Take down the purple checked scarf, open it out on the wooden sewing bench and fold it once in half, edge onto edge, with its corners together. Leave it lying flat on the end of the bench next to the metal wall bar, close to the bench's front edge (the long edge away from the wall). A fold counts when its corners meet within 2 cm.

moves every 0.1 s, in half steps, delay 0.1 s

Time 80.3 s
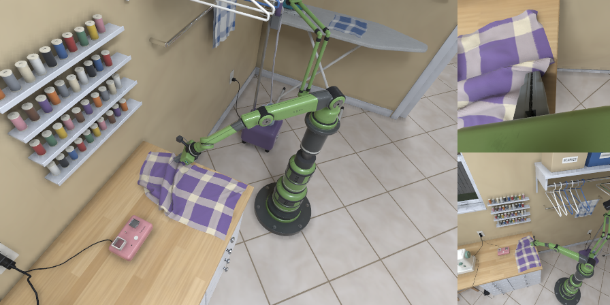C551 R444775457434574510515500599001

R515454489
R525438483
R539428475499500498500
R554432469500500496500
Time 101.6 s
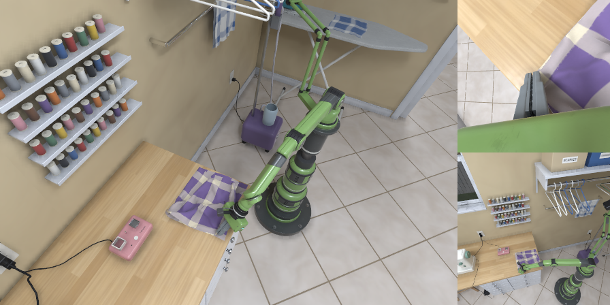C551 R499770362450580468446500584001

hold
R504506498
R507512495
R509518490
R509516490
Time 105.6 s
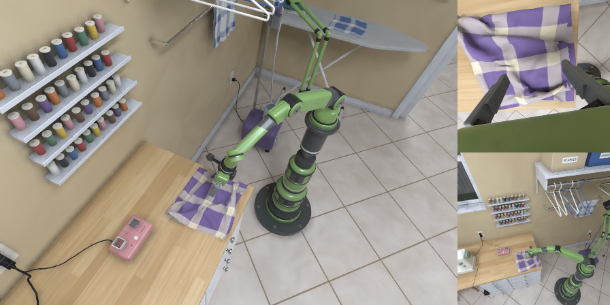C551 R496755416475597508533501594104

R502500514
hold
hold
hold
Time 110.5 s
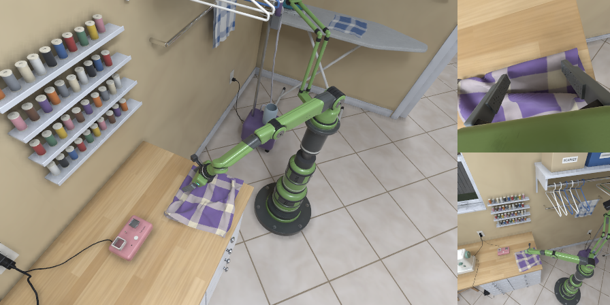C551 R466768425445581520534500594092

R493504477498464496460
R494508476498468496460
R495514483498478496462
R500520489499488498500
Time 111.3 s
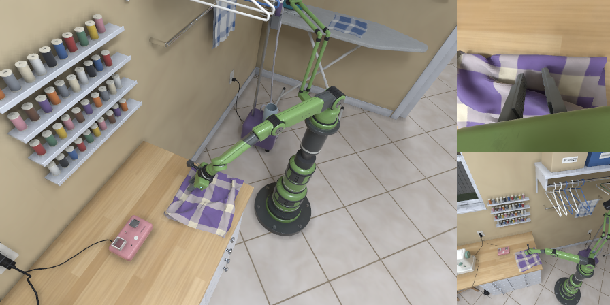C551 R465773419445583504508500600026

R501506497
R500502500
hold
hold
R500502500500500500490
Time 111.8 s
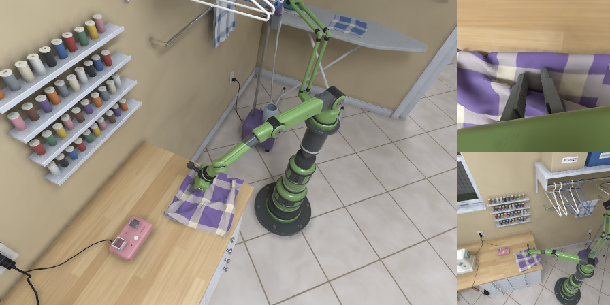C551 R465774419445583504508500600026

R500504500500500500490
R500504500500500500490
hold
R500500500500500500496
hold
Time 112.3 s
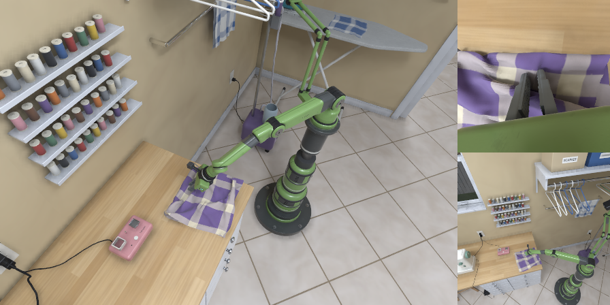C551 R465775419445583504508500600012

hold
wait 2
R498500501500500500494
R498502501500500500494
hold
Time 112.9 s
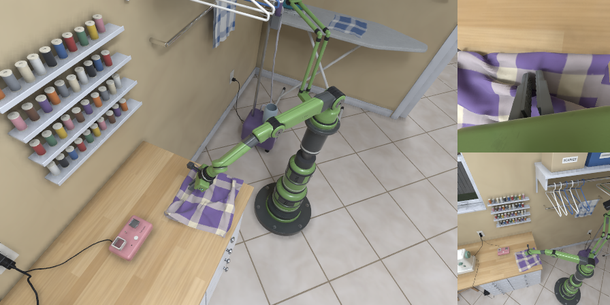C551 R465775419445583504508500600003

R500500500500500500495
hold
R500500500
hold
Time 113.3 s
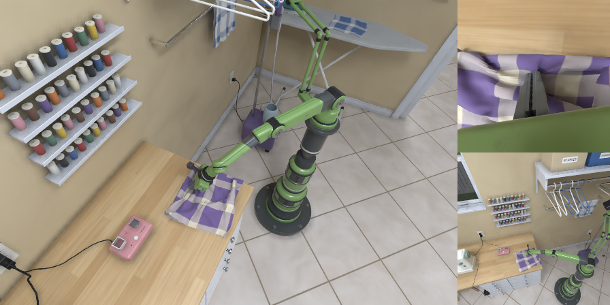C551 R465775419445583504508500600001

hold
hold
hold
hold
hold
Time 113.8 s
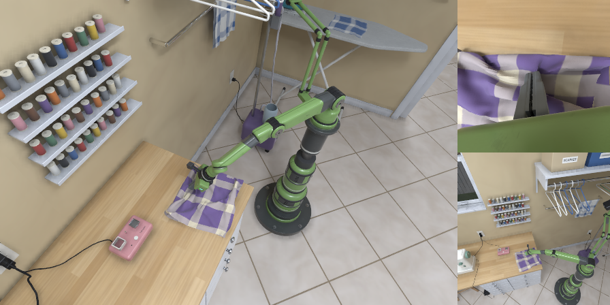C551 R465775419445583504508500600001

hold
hold
hold
R496498502501498502500
R488494503500498504500
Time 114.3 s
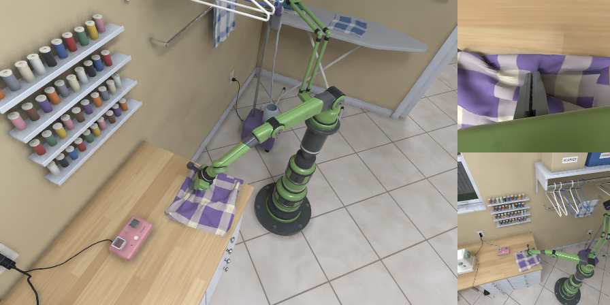C551 R465775419445583504508500600001

R477492507500494511500
R468492511500492515500
R460494512501490519500
R458496513501490519500
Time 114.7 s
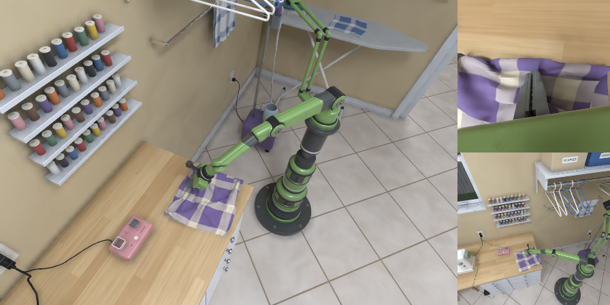C551 R460773421438579502504500600001

R467498509500492515500
R477496507500494511500
R488498503
hold
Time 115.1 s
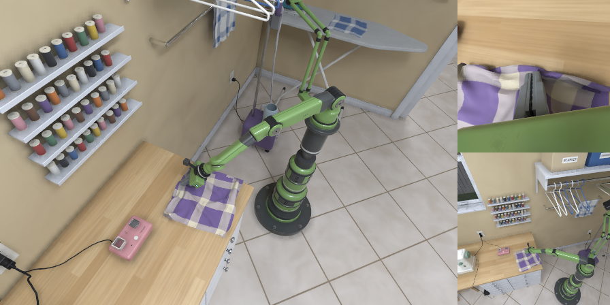C551 R454773423431572499499500600001

hold
hold
hold
R496500502499498503500
R490500502500496504500
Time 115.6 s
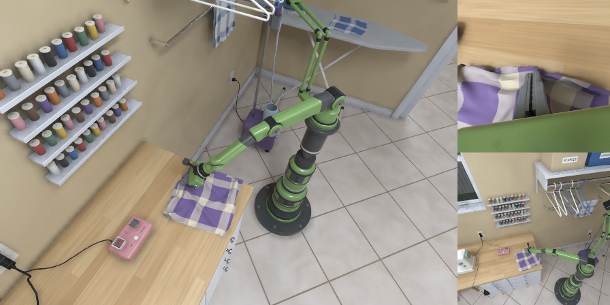C551 R453773423430572499498500600001

R481500506499494509500
R475502508500492511500
R477500507499492509500
R484500504500494506500
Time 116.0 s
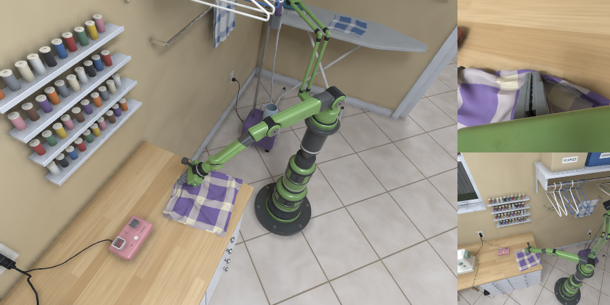C551 R449773424426568495493500600001

R492500501
hold
hold
hold
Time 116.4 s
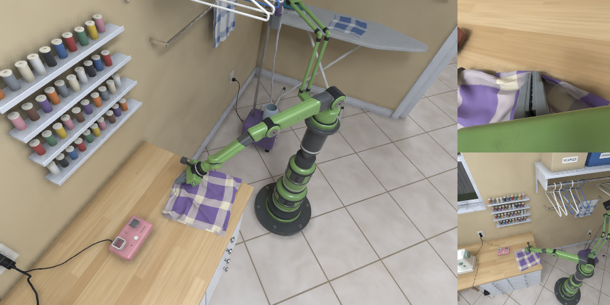C551 R448773424426566494492500600001

R502498499500500500525
R504496500
R506494500
R506494500
R506496500
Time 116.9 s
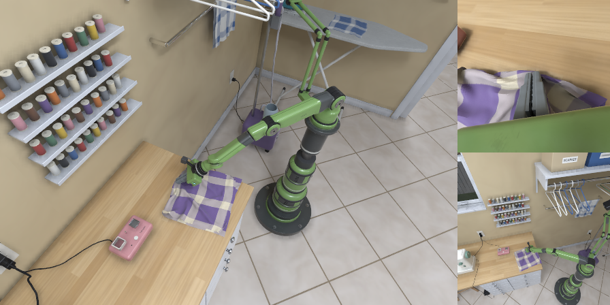C551 R449772425425566494492500600001

hold
hold
hold
hold
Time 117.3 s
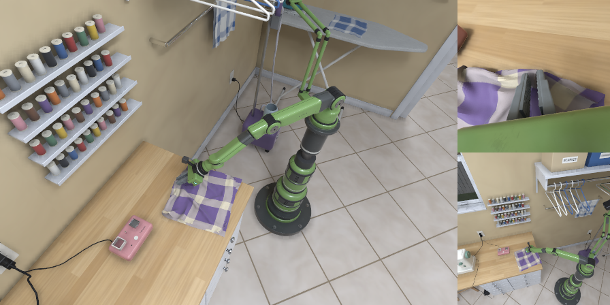C551 R450772424425566494492500600026

hold
hold
R503490501500500496500
R507478501500498489500
R519460503503496481500
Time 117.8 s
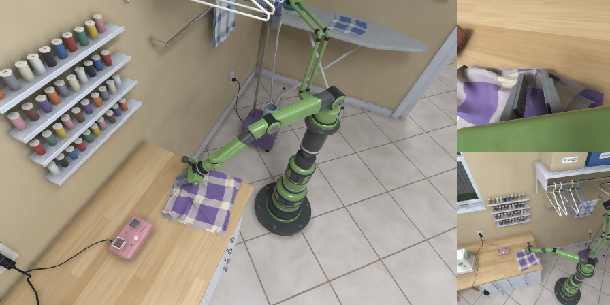C551 R450770424428569494492500600026

R535452505504496472500
R557450502504494468500
R579456502503494466500
R600464502504494468500
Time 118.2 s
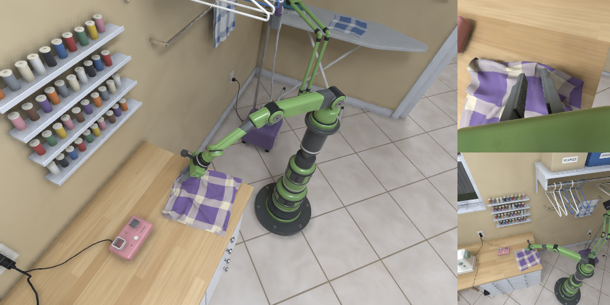C551 R461760425443582493488500599026

R614470503505496470500
R618476503505496470500
R620476502505496470500
R620476502506496467500
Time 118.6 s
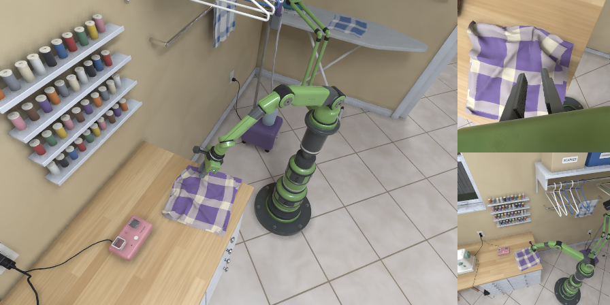C551 R484754426461592494485500599026

R620476502506496467500
R611478501505496470500
R600480502504498474500
R576484501503498481500
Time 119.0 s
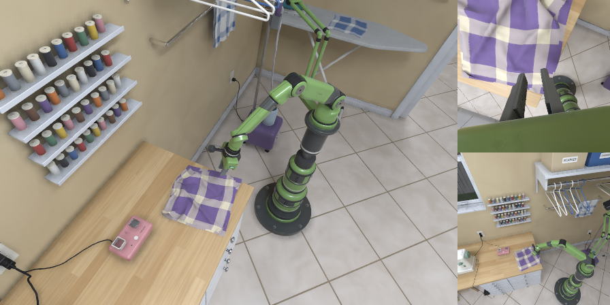C551 R506750426480598496483500598026

R551490503503498486500
R524496501
R509500501
hold
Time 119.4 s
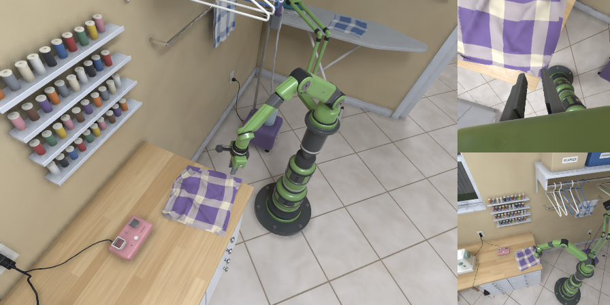C551 R513748426486599497482500598026

hold
hold
R500502500500508500500
R500506500500518500500
R500514500499532498500
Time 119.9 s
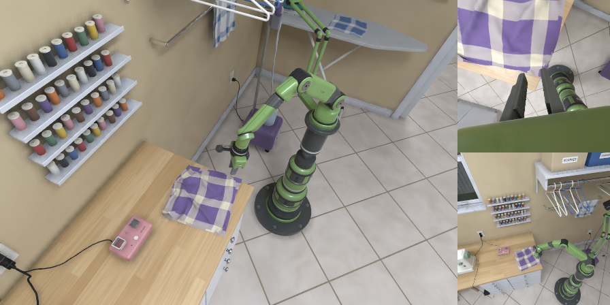C551 R513749426486599498487500599026

R501518502498544496500
R502522504497554497500
R502524504497560497500
R502526504498564496500
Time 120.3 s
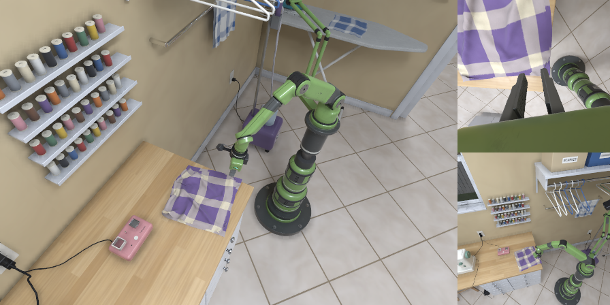C551 R513753427488599501523502597026

R502526504498564496500
R501526502499564498500
R503524501497564499500
R503524501497564497500
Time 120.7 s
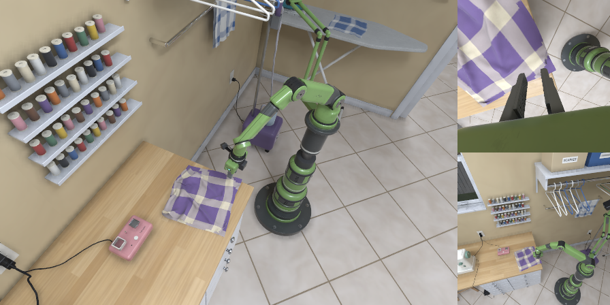C551 R514758427492600505563502578026

R502524504497562497500
R502526504498564496500
R503526501498562496500
R503524501498558496500
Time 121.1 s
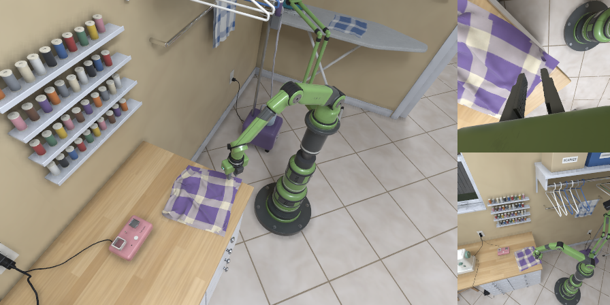C551 R514763428496600506590501543026

R503520501497552499500
R501514502497540499500
R501510502499526498500
R500506500500512500500
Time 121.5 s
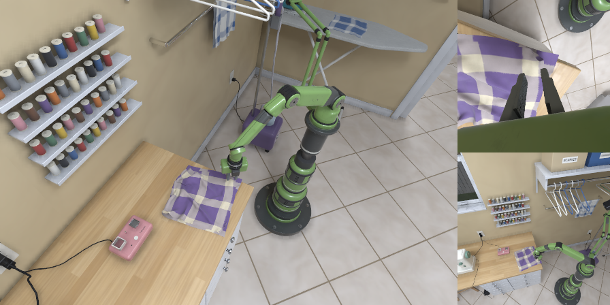C551 R514767428499600505599500515026

R500502500500504500500
hold
hold
hold
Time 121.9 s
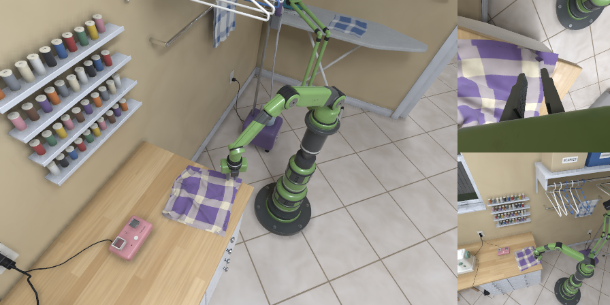C551 R514767428500600505599500513026

R497502499500490500500
R495504498500480500500
R490508498500468500500
R490510498498462501500
R488510498497460499500
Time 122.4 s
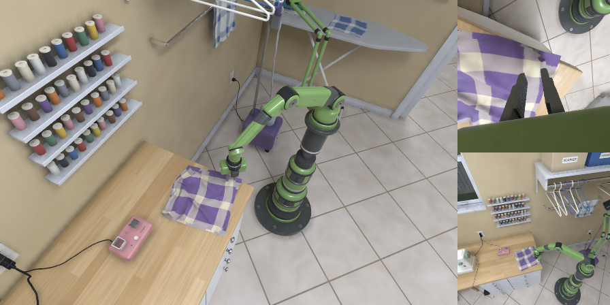C551 R513768428499600505596500529026

R488510498497460499500
R488510498500460500500
R488512498500462500500
R493522499500470500500
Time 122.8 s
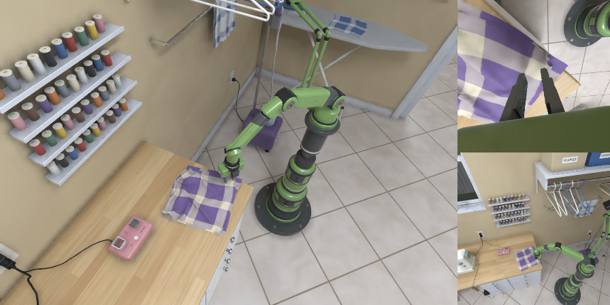C551 R511770427498600504584500554026

R499530503500482500500
R510528509500492500500
R517518515
R520510516
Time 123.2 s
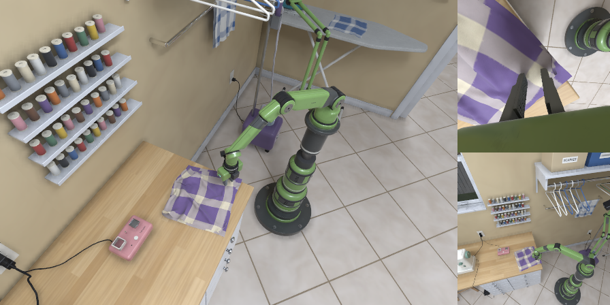C551 R511775428498600503577499564026

R516504513
R510500509
hold
hold
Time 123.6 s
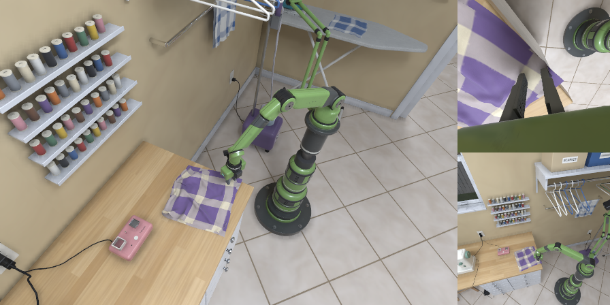C551 R514776431498600503577500564026

hold
R500502500500500500490
R500504500500500500490
R500504500500500500490
R500502500500500500490
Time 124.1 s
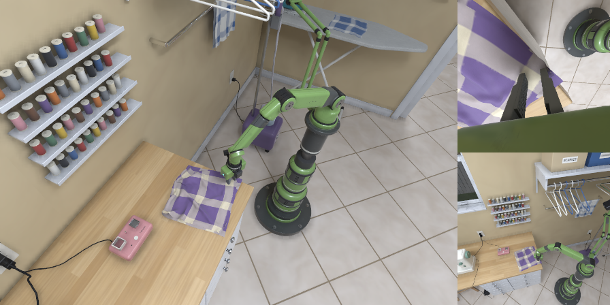C551 R514776431498600503577500564016

R499500498500500500496
hold
hold
hold
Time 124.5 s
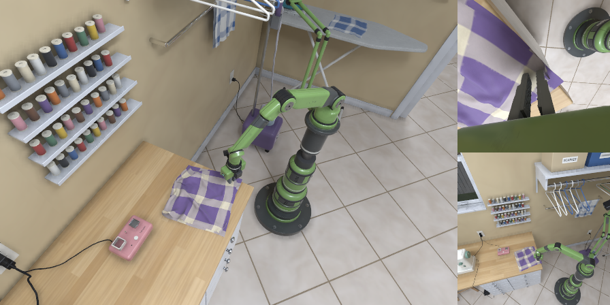C551 R514776430498600503577500564012

hold
hold
R503498503500492500514
R505496507500486500500
R504498505500488500500
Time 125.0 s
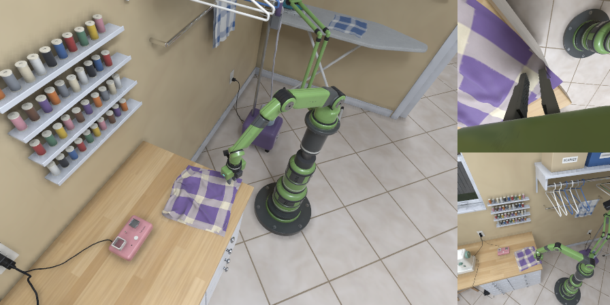C551 R515776431498600503574500567026

R501504502
hold
R500502500
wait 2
R500504500500500500490
R500504500500500500490
R500504500500500500490
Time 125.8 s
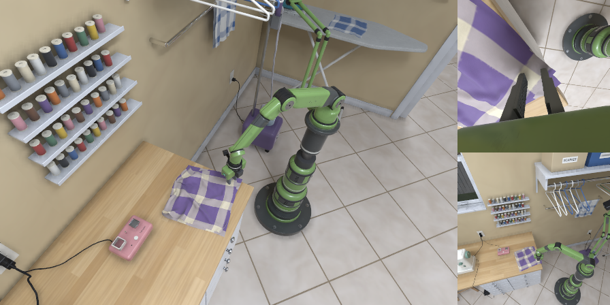C551 R515776431498600503572500569026

hold
R500502500500500500492
hold
hold
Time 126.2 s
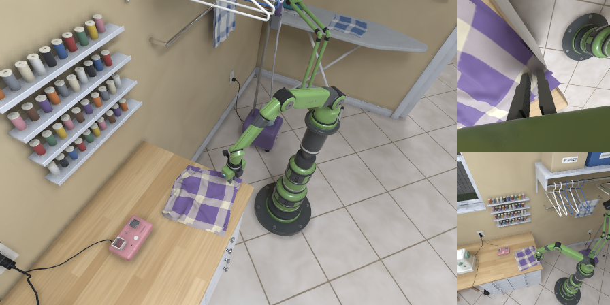C551 R515777431498600503572499569011

hold
hold
R500500500498500501494
R500502500498500501494
R500502500500500500500
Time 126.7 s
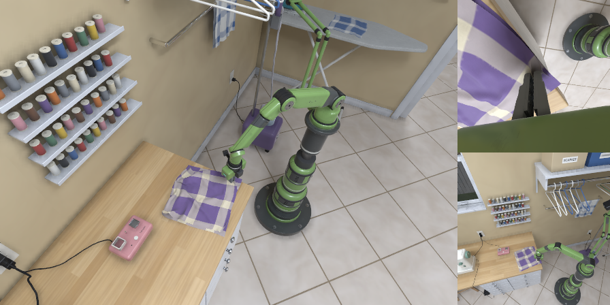C551 R515777431497600502572500569002

hold
hold
hold
hold
hold
hold
hold
hold
hold
hold
hold
hold
hold
hold
hold
R500500500
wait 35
R506496498500506500500
R514492496500514500500
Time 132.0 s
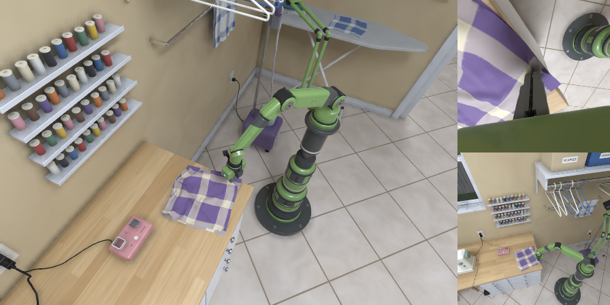C551 R515777431498600503573500569002

R523492493500518500500
R527496493500518500500
R519502494500512500500
R512508497500508500500
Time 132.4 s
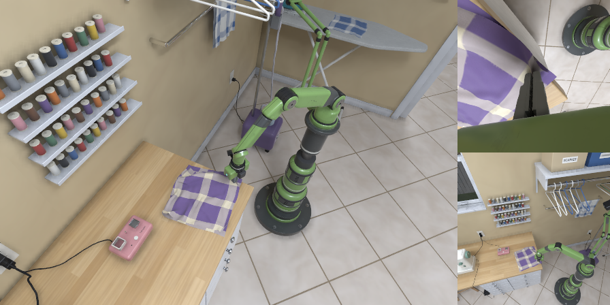C551 R519776430498600503580500560002

hold
hold
hold
R500498500500500500524
hold
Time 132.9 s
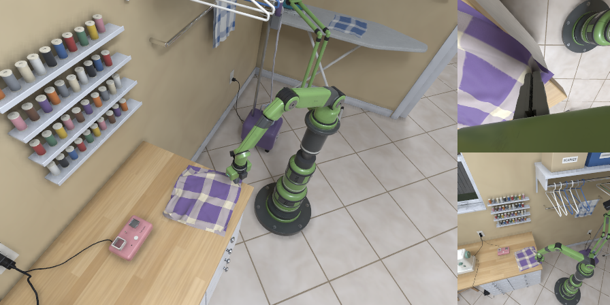C551 R520777430498600503581500558002

R500498500
hold
hold
hold
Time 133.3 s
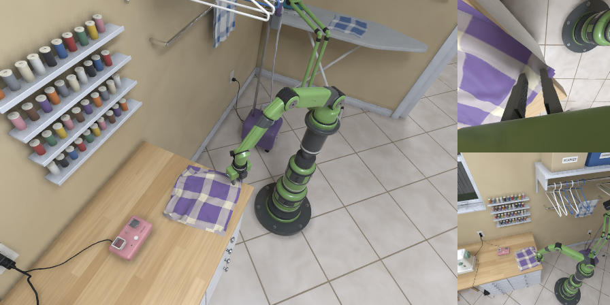C551 R520776430498600503581500558026

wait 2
R500490500
R496476500
R485458500
R474448500
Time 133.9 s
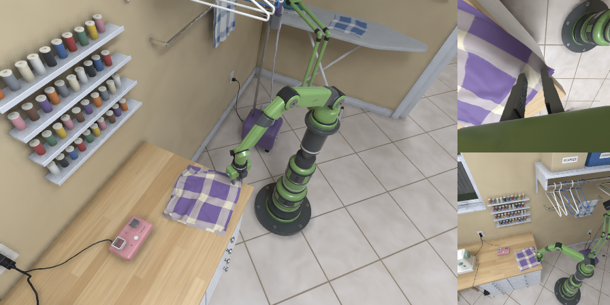C551 R520773430498600503581500558026

R472454501
R474464500
R485482500
R494494500
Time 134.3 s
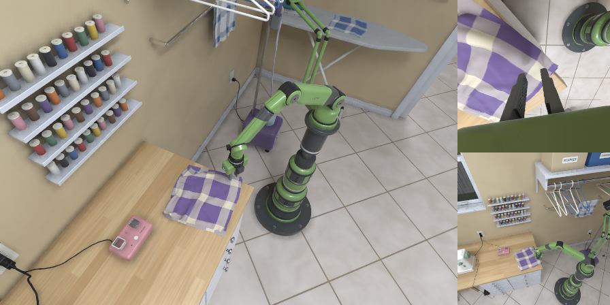C551 R514765430498600503581500558026

hold
hold
hold
R490498502501496502500
R478498505503490503500
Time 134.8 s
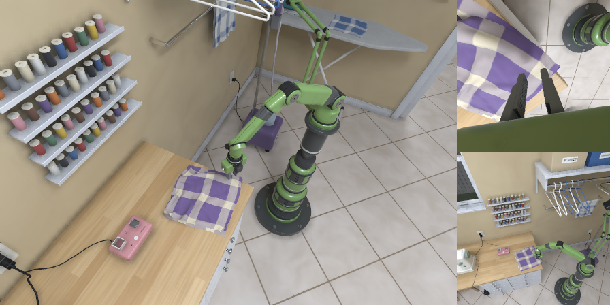C551 R513764430497600503581500559026

R458496509507482506500
R441494514508474510500
R427490517511468511500
R421490518512464512500
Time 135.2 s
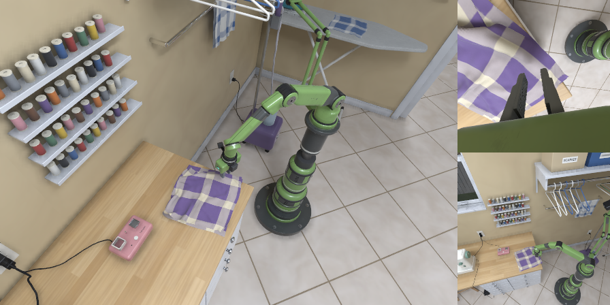C551 R503763432491599508570501571026

R418490517512464514500
R420494516511464515500
R420498516509464516500
R422502515507464517500
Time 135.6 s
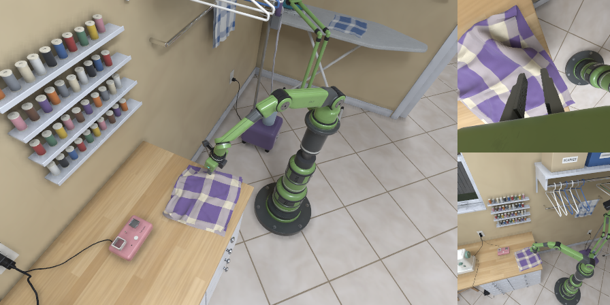C551 R486762436479597511550500587026

R422506515507464517500
R426508514507466517500
R430508514506468515500
R437506509504470516500
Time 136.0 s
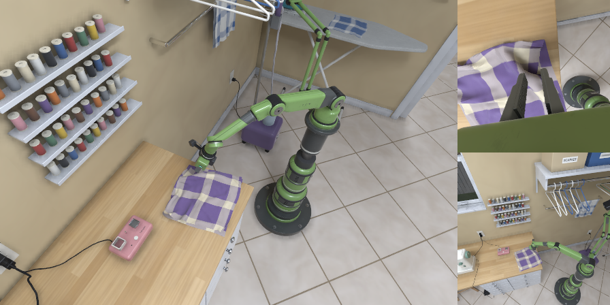C551 R471763439466594509527500596026

R451506507503476512500
R467504505501484508500
R484502502
R494500500501498502500
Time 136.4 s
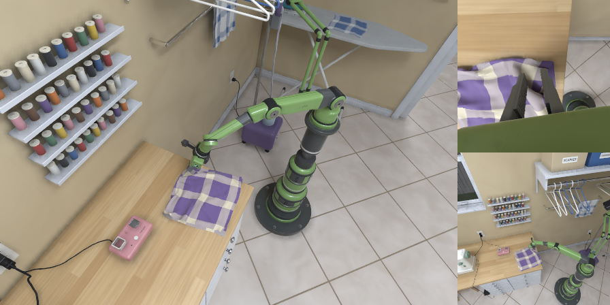C551 R464764440460591506515500599026

hold
hold
hold
R501508497
R500518496
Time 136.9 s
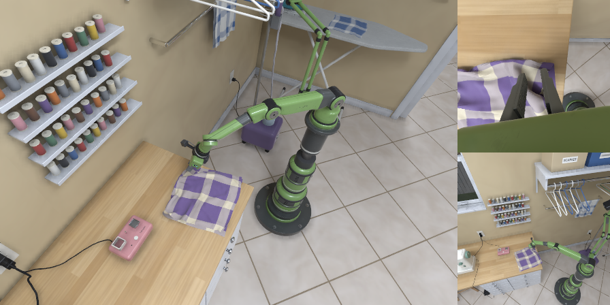C551 R464764440460591506515500599026

R501532493
R501540491
R500540494
R501534497
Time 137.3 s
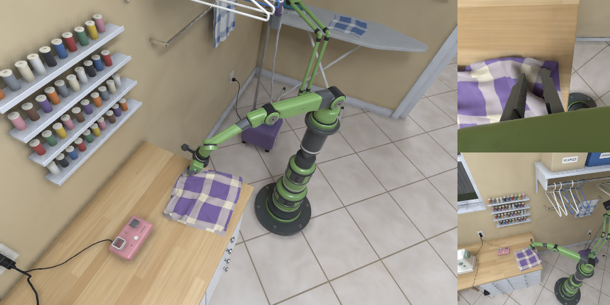C551 R464772438460591506515500599026

R499522498
R499514498
R500506500
hold
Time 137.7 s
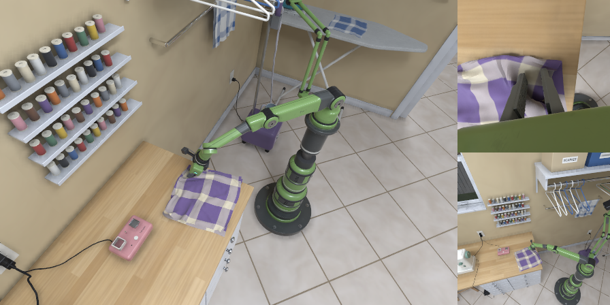C551 R464775438460591506515500599026

R500502500
hold
hold
hold
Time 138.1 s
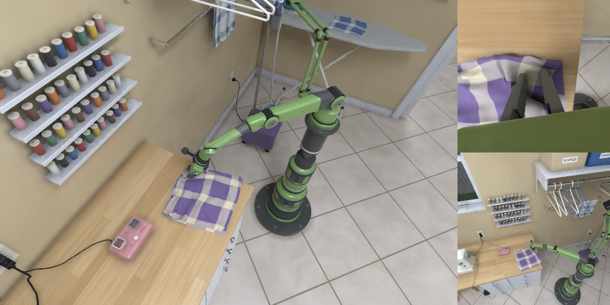C551 R464775438460591506515500599026

R500502500500500500490
R500502500500500500490
R500504500500500500490
R500502500500500500490
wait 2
